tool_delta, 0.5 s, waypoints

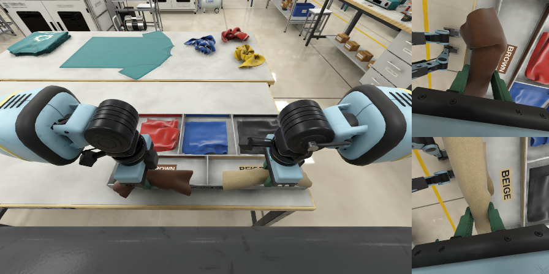R 168 416 185, 0 100 0, 0 0 100, 28. L -158 416 185, 0 100 0, 0 0 100, 42. Base. Head 0 52. Camera 1361, 0 79 62, 100 0 0

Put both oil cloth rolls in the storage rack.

R500499498500500500490 L500500498500500500490 B499498501 E500500
